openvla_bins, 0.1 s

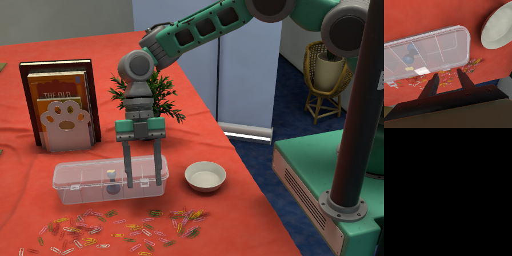R -109 122 1055, 7 100 4, 99 -8 13, 53. Camera 746, 0 -84 -54

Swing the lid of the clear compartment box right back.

127 119 121 135 120 129 216
